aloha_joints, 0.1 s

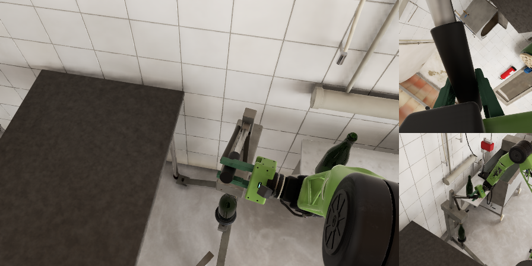R joints 7 38 120 92 89 -36, 769 150 554, 17 99 0, -53 9 -84, 34. Torso joints 866. Base. Camera 383 136 1342, 52 9 -85, 17 -99 0
[0.131, 0.660, 2.100, 1.611, 1.558, -0.622, 0.33, 0.866, 0.000, 0.000, 0.000]

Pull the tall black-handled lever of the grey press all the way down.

[0.131, 0.664, 2.107, 1.608, 1.555, -0.660, 0.00, 0.866, 0.000, 0.000, 0.000]
